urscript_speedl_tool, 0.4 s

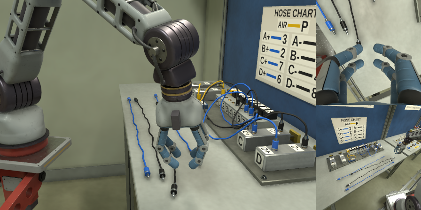R 58 302 550, 14 98 15, 97 -10 -21, 20, tips 18 -18 147, 18 18 146, -18 18 147, -18 -18 146. Base. Camera 402, 0 32 95, 100 0 0

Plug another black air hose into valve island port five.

speedl(in_tool([-0.036, -0.049, 0.053, 0.20, -0.30, -0.18]), a=5)
rq_move(215)
set_thumb([0.000, 0.000, 0.000])
set_index([0.000, 0.000, 0.000])
set_middle([0.000, 0.000, 0.000])
set_ring([0.000, 0.000, 0.000])
set_base([0.000, 0.000, 0.000])
